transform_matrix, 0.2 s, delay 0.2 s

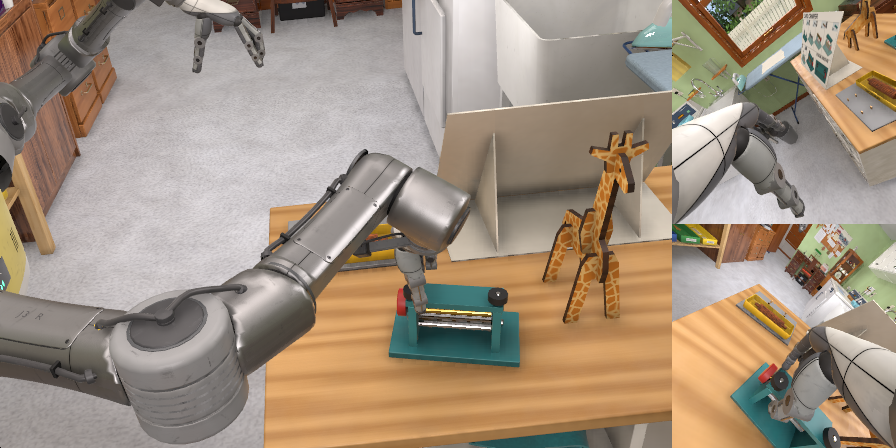R 704 -125 111, 5 2 -100, 10 99 3, 35, tips 13 14 134, 16 82 135, 7 47 80, -11 44 71. L 490 464 266, 0 0 -100, -100 0 0, 104, tips 9 10 133, 25 -112 135, 6 -113 135, -11 -113 131. Camera 510 -903 758, 10 83 -55, 98 -17 -8
right matrix: -0.994 0.103 0.046 0.704 0.104 0.994 0.022 -0.125 -0.043 0.027 -0.999 0.111; gripper: 0.035; thumb: 0.013 0.014 0.134; index: 0.016 0.082 0.135; middle: 0.007 0.047 0.080; ring: -0.011 0.044 0.071
left matrix: 0.000 -1.000 -0.002 0.490 -1.000 0.000 -0.002 0.464 0.002 0.002 -1.000 0.266; gripper: 0.104; thumb: 0.009 0.010 0.133; index: 0.025 -0.112 0.135; middle: 0.006 -0.113 0.135; ring: -0.011 -0.113 0.131

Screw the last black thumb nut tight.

right matrix: -0.994 0.103 0.045 0.704 0.104 0.994 0.022 -0.125 -0.043 0.027 -0.999 0.111; gripper: 0.027; thumb: 0.014 0.019 0.134; index: 0.016 0.074 0.135; ring: -0.011 0.043 0.071
left matrix: 0.000 -1.000 -0.003 0.490 -1.000 0.000 -0.003 0.464 0.003 0.003 -1.000 0.266
